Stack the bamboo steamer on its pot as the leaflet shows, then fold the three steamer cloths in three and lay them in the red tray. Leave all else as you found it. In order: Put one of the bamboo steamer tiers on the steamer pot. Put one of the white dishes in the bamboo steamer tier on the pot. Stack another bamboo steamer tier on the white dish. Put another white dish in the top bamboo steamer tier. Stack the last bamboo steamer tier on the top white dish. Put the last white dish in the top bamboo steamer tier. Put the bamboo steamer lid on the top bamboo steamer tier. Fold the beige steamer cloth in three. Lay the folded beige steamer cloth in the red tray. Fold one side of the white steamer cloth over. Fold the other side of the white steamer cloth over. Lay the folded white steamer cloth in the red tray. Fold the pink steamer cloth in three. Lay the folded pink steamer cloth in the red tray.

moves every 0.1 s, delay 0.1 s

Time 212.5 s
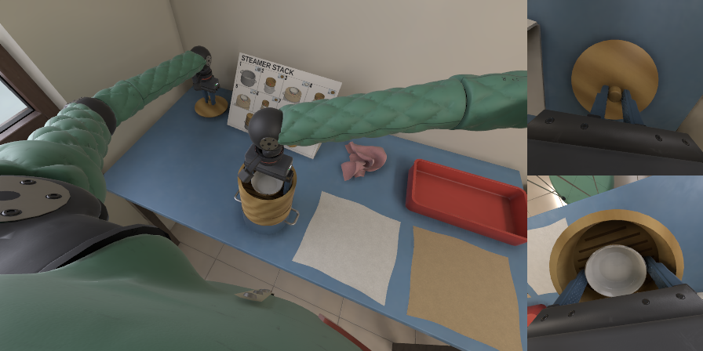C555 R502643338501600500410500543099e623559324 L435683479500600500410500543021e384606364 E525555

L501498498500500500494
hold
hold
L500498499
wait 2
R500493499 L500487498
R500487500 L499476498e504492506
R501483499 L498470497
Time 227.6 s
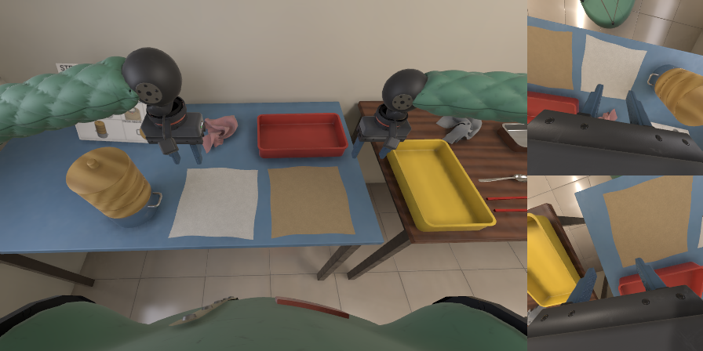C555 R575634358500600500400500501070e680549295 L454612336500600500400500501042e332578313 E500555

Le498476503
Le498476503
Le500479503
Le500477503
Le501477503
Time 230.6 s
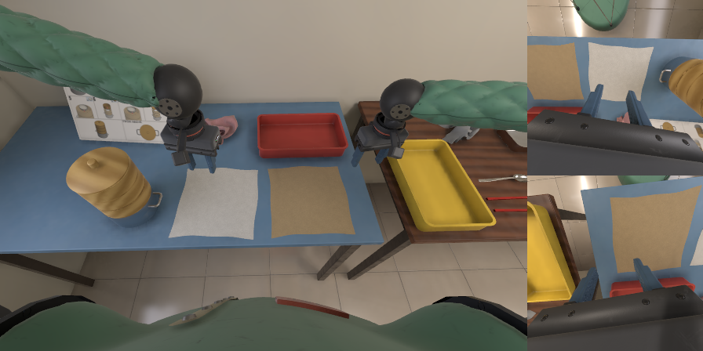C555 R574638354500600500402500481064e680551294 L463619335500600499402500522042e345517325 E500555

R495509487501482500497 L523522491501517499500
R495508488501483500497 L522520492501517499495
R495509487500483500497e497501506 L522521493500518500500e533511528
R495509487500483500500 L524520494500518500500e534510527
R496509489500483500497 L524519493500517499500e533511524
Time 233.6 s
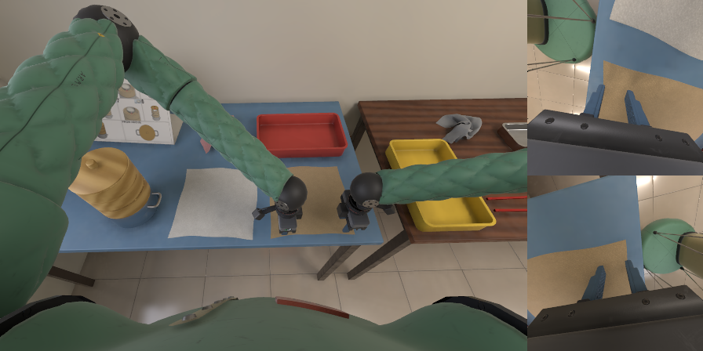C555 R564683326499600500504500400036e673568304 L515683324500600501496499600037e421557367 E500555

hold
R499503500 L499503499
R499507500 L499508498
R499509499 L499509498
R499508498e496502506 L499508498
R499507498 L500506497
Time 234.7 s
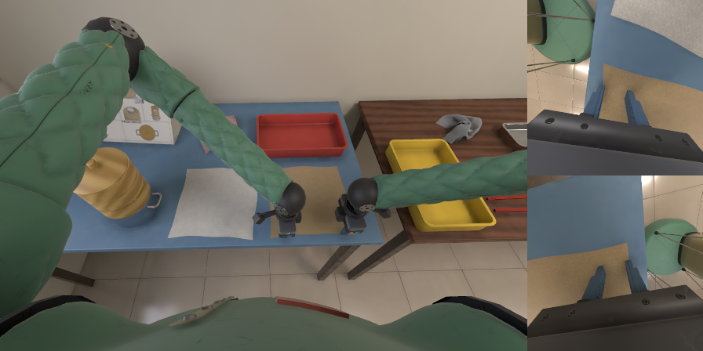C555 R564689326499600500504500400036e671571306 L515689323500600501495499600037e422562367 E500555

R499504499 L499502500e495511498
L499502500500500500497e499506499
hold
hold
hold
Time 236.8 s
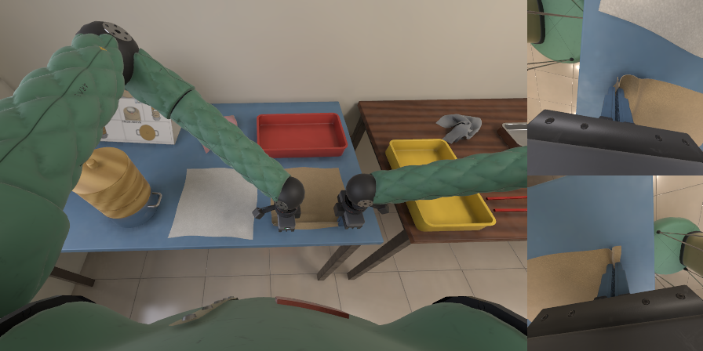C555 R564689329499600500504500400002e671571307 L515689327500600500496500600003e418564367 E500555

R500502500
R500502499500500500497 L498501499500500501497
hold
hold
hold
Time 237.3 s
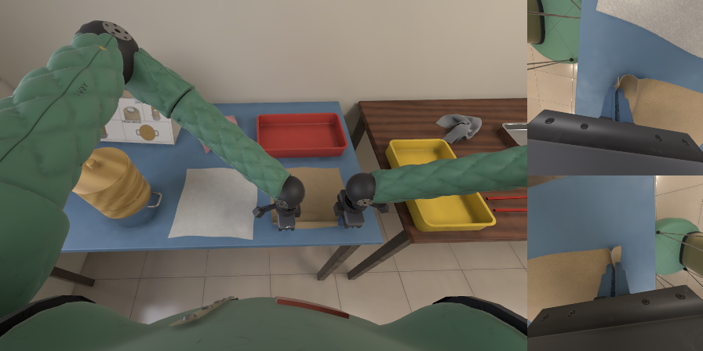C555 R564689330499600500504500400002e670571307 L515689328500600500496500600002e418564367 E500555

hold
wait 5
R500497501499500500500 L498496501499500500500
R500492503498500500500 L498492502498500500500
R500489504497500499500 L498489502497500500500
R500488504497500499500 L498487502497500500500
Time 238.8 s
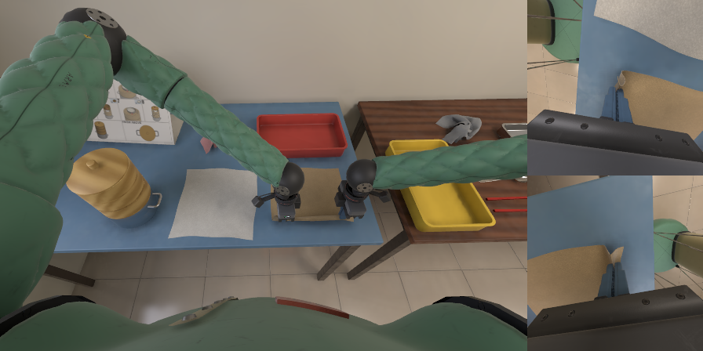C555 R564682333500600492504492400002e670566309 L514682331501600492496508600002e414558366 E500555

R500492508496500499500 L499491507496500500500
R499494508496500500500 L499492507496500500500
R499494508495500500500 L498493508495500500500
R499494509495500499500e492494513 L498494509495501500500
R498494510496500499500 L498495509496501499500e496501499
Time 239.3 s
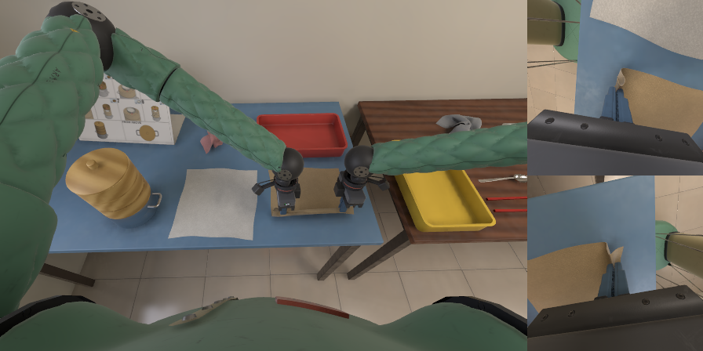C555 R564679338500599483504483402002e668564311 L514678335501599483495517598002e411556366 E500555

R498494510496500499500 L499495509496500500500e497500500
R499495508496500500500e493499509 L499495508496500500500e498503499
R500497504e495499506 L499497504497500500500
hold
L499500498
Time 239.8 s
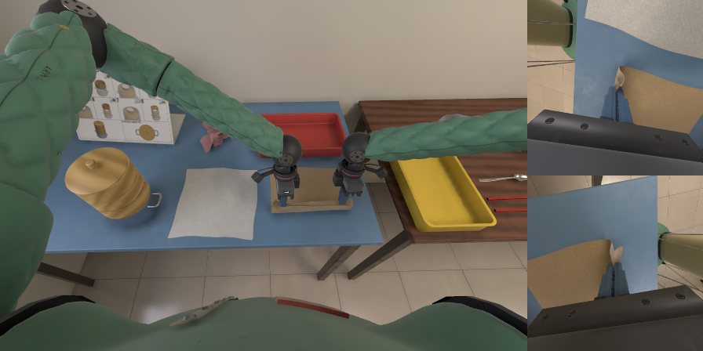C555 R564676342500597476504476403002e666561315 L515676340501597476496524597002e408554365 E500555

hold
L499499499
hold
L499500499
L499500499
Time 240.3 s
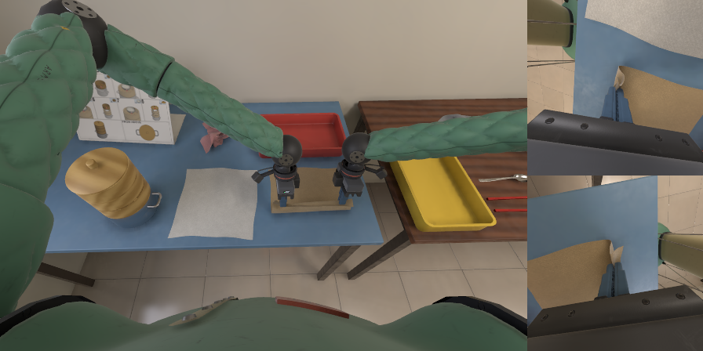C555 R564677343500597476504476403002e666561315 L515676340501597476496524597002e408555365 E500555

L499500498
hold
hold
hold
R500500503496500499500 L498500503498500500500
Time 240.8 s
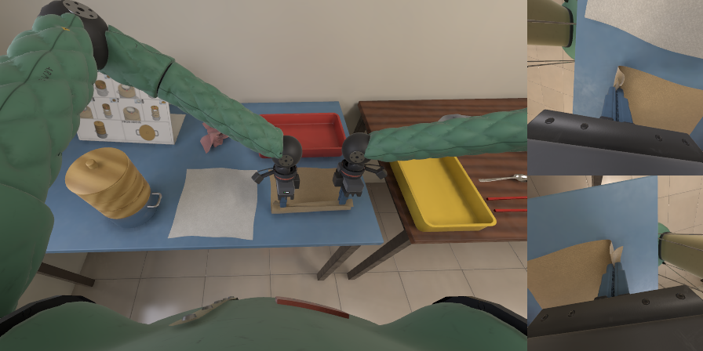C555 R564677342500597476504476403002e666561315 L515676340501597476496524597002e408555365 E500555

R499502506493500499500 L498501507495500500500
R498503508492499500500 L498502509494500500500
R499503508492500500500 L498502510494500500500
R500503507493500499500 L498501509494500499500
R500504507493500499500 L498501507494500499500
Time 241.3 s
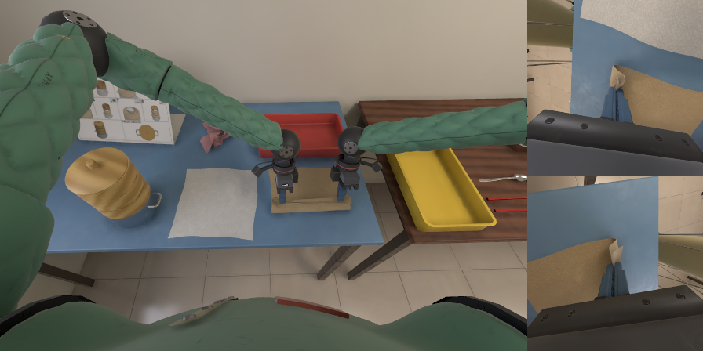C555 R564679346501593464504464407002e662562319 L514678344502594467496533594002e406559364 E500555

R499504507493500499500 L498502507495500500500
R498505507493500499500 L498502508495500500500e504510500
R498506507493500500500 L498504508494500500500e502514499
R499506506494500500500 L498505507494500500500e503517499
R499506505494500499500 L498506506493500500500
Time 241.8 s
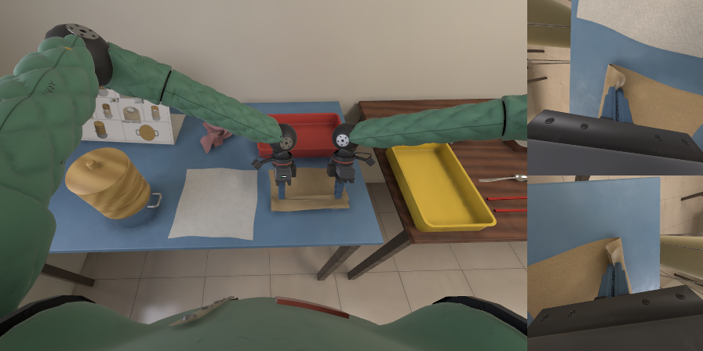C555 R563682351501587451504451413002e656566326 L514680349502590456496544589002e405565363 E500555

R499507503494500499500e486507513 L498506506493500500500
R499507504494499500500 L498506506494500500500
R500508504495499500500 L499506506494500500500
R500505502 L499508505495500500500
L499508504495500500500
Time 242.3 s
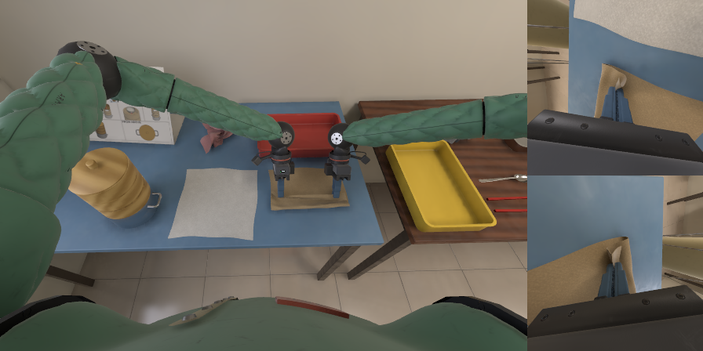C555 R564687353502582443504443418002e652569329 L514684353503584446496554584002e406571362 E500555

R499498499500500499500 L499504502
hold
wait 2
R500499499
hold
R501499499 L499499500
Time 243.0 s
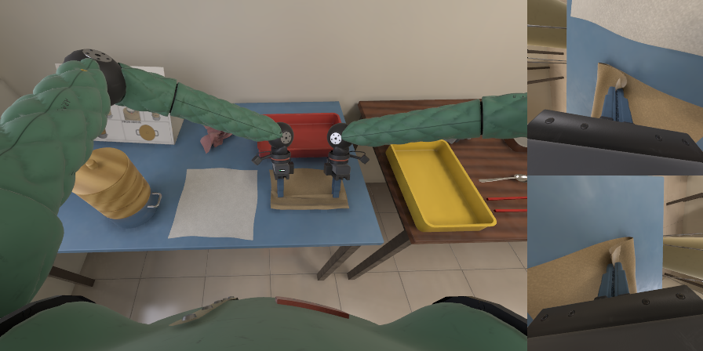C555 R563687353502582443504443418002e651569330 L514686354503582443496557582002e406575362 E500555

L499498500
hold
hold
hold
R500497499500500500514 L498498499500501500514
R501496499 L498496500
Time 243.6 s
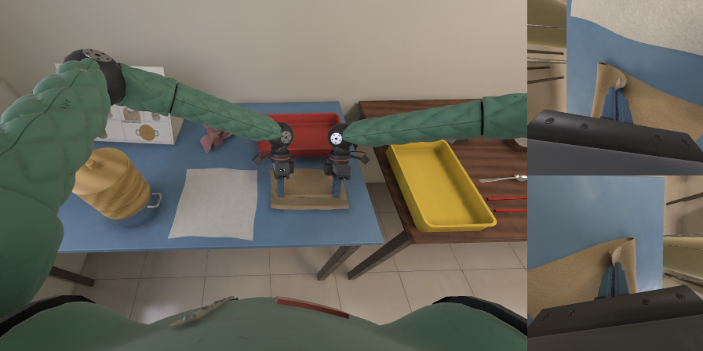C555 R564687353502582443504443418002e651569329 L514686354503582443497557582002e406575362 E500555

R501496500 L498496500500500500500
R500496500500500499516 L499496500500500500516
R499496500
R498497501500500500505 L500496501500500500504
R498494504 L500495504
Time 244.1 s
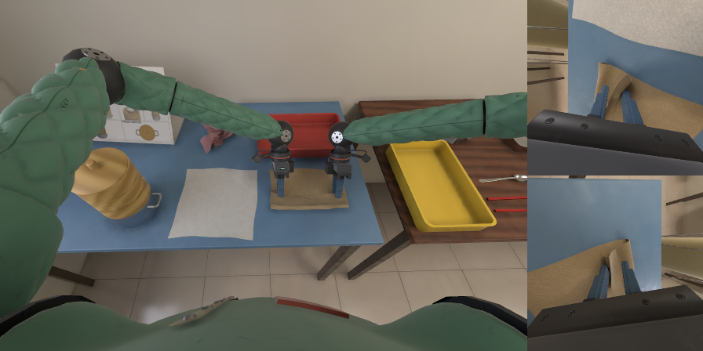C555 R564686354502582443503443418029e652569329 L514685355502582443497557582028e406575362 E500555

R499493507500500500503 L500495507500500500504
R499492509 L499494509e505501501
R499492509500500500503 L498493510500500500503e504499501
R499492509 L499492511e504498501
R498493510501500500500 L499492511501500500500
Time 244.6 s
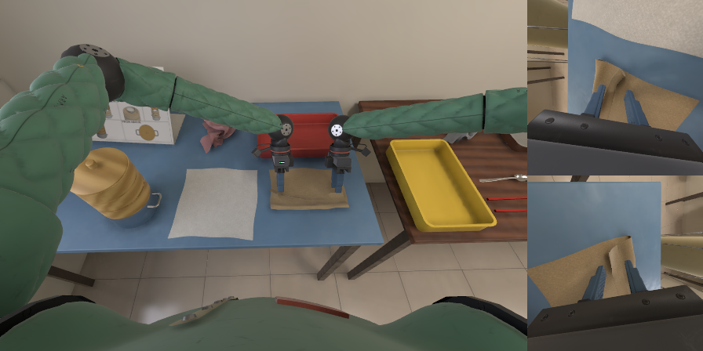C555 R564682359502582442503442418035e651568330 L513682359502582443496557582035e406573362 E500555

R498491513505500500500 L499490513505500500500
R499488515510500500500e499492502 L499488515510500500500
R499486516514500500500e503488499 L499486516514500500500
R498485516516500501504e505488497 L498486516516500501500
R499485517517500501500 L498485517517500501500
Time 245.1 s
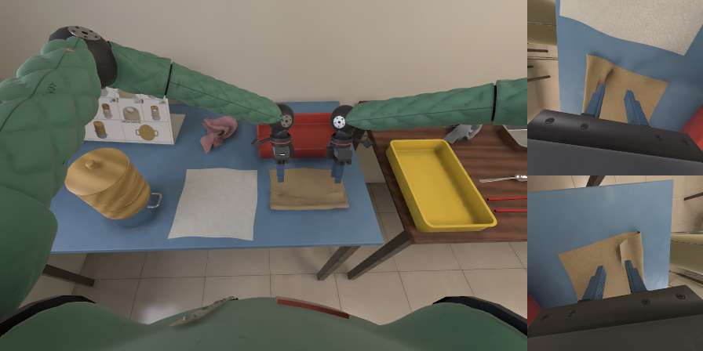C555 R563677367501590457503457410035e652563329 L513676368502590457496543590035e406565363 E500555

R500485517516500500500 L498485516516500500500e506475503
R500490510510500500497 L498490509510500500500e506486502
R499495503
hold
hold
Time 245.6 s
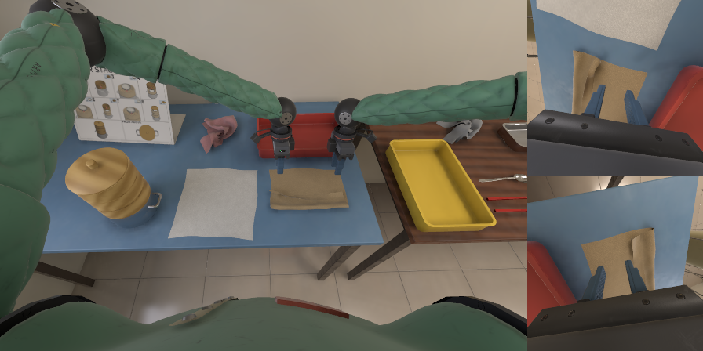C555 R563673373501597474504474404036e656558327 L513672374501597474496526597035e406553364 E500555

hold
hold
hold
hold
hold
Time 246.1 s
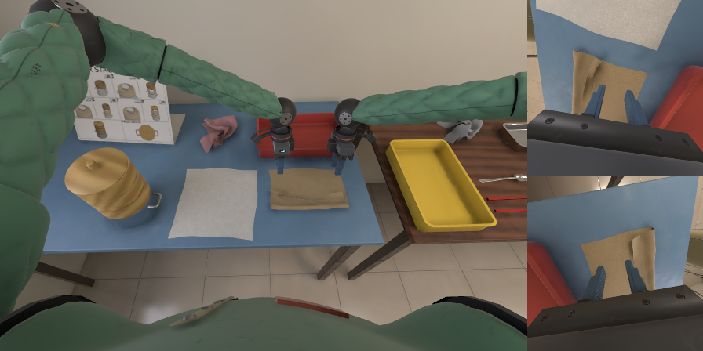C555 R563673373501597474504474404036e656558326 L513672373501597474496526597035e406553364 E500555

R498498499
hold
hold
hold
R498500488504500500493 L501501487504500500493
R497502478507500500500 L502503476507500501500
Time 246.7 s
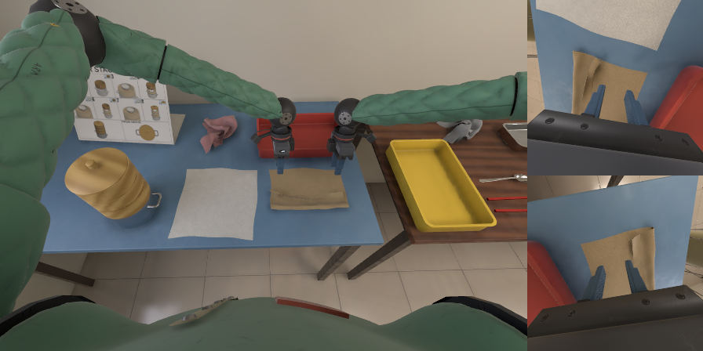C555 R563672372501597475504475403036e656558326 L513672373501597475496525597035e406553364 E500555

R498503474507500500500 L502502472508500501500
R499504474507500500500 L503501473509500500493e510495503
R500503475507500500493 L503503473509500500500e514494503
R499502475507500501500 L503504474508500500493
R498502476507500501493 L502504475508500500500
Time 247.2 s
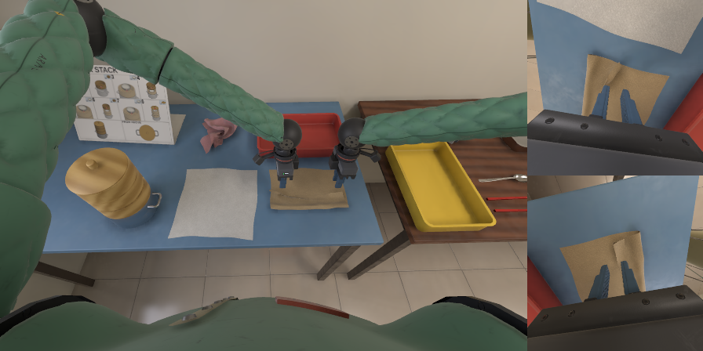C555 R563675359500599488504488401022e662559320 L515675359500600491496509599014e410549365 E500555

R497503476507500500500 L501504474508500500494
R497504477507500500494e505506493 L501506479506500501500
R497505478507500500500e505505494 L502509486504500501497
R498506484505500500497 L501511492
R499508491 L499511496e505509501
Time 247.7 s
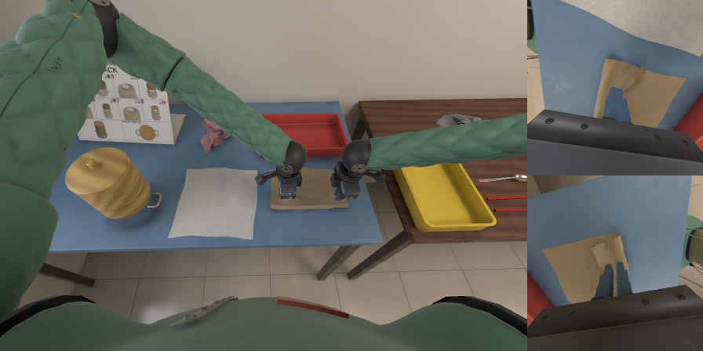C555 R562677347499600501504501400000e667561314 L516679349500600502496498600000e416549367 E500555

R499510497 L498511499
R499511498 L499512500
R500511499 L499512499e499519499
R500511500 L499512498e496523499
R499510499 L500509499e494523498
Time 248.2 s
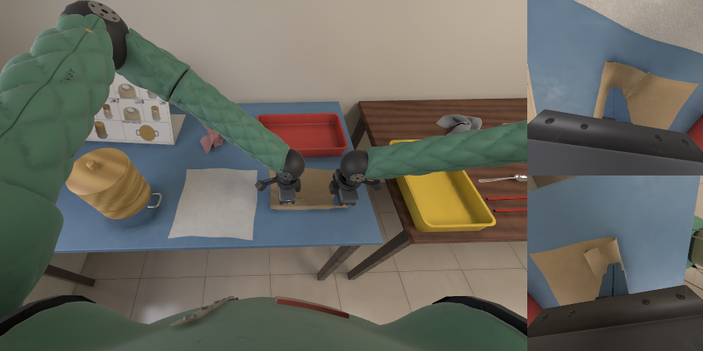C555 R562685346499600502504502400000e666565314 L516687348499600502496498600000e417556366 E500555

R500510497 L500505499e493519498
R499505499 L499501500e496512498
R499506498 L499504498e500510499
R499503499 L500501499e502505500
R499502499 Le502504500
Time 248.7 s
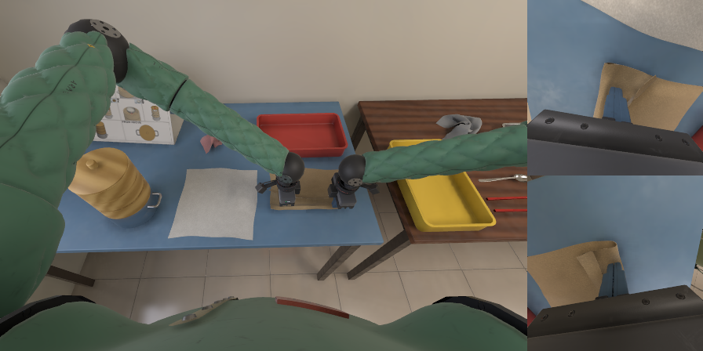C555 R562689346499600502504502400000e665567315 L516689348500600502496498600000e414563366 E500555

R499501499
hold
R499501499
hold
R499501500500500500509 L499500500500500499509
R499501501 L499500501
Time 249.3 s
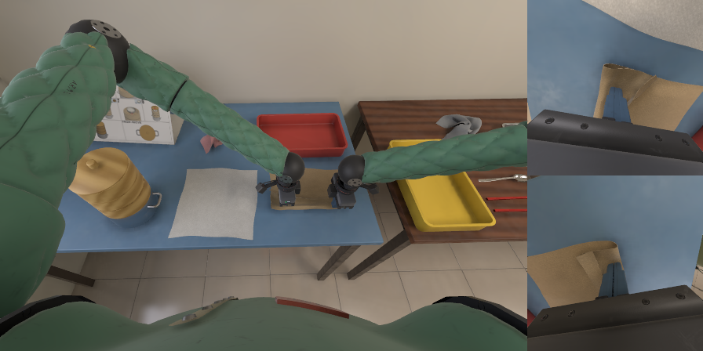C555 R562689346500600502504502400000e665568316 L516689349500600502496498600000e414563366 E500555

R498501503500500500517 L499500502500500500517
R499500503 L499500502
R499501503500500500508 L499500503500500500508
R499501504 L499500504
R499501504501500500508 L499500504501500500509
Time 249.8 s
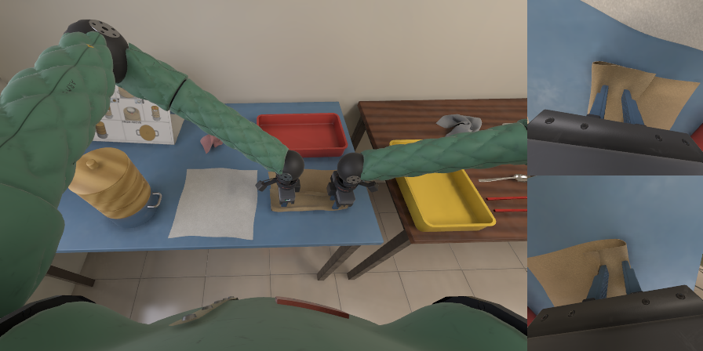C555 R562689348499600501504501400025e664568316 L516689351500600501496499600025e414563366 E500555

R499501505 L499500505
R499501504500500500509 L499500504500500500508
R499501505 L499499504
R499501505501500500508 L499499504501500500509
R499501505 L498499505e504498501
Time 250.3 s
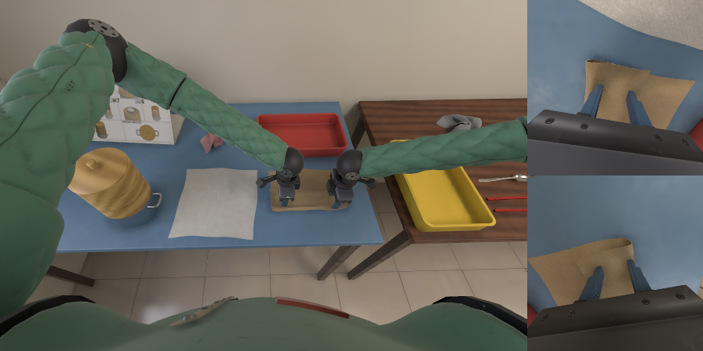C555 R562689351499600501504501400051e663567317 L517689353500600502496498600051e414562366 E500555

R499501504501500500508 L498500504500500500508e503499501
R499502504e494500507 L499500504
R499502504501500500509e494501506 L499499504501500500508
R499502505e495502505 L499499505
R499501504501500500508 L499499505501500500509
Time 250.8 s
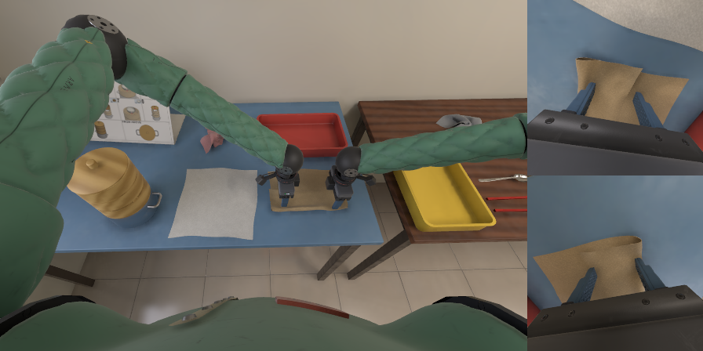C555 R561689354499600501504501400068e663567319 L516689356500600502496498600068e414561366 E500555

R499501505 L499499505
R499501504501500500508 L498499504500500500508
R499501504 L499499503
R499500503 L499499503
hold
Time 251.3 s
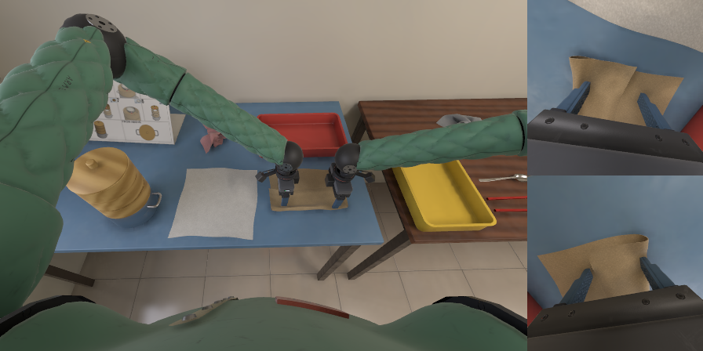C555 R561689356499600500504500400085e662566320 L516688358500600501496499600085e414560366 E500555

hold
hold
R499493499 L500492499
R499487499 L500486500
R499484500 L499484501
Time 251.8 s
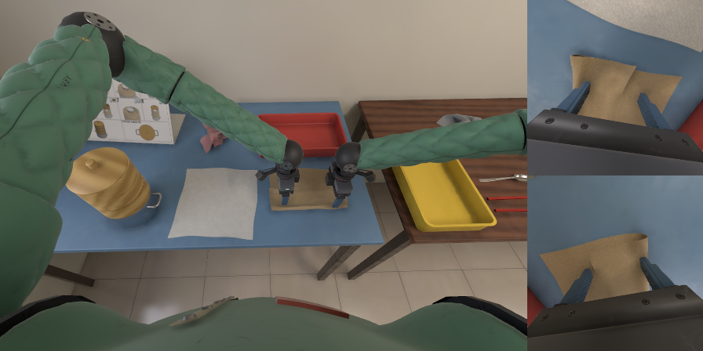C555 R561686356499600501504501400085e662565319 L516686359500600502496498600085e413559366 E500555

R500484502501501500493 L498485502500499500493
R502487508500507500500 L497488506500495499500
R504492512500513500493 L495493510500490499500
R504496516500516500500 L494497513500486500493
R504498518499517500493e495501506 L493498516500483500500e496504499
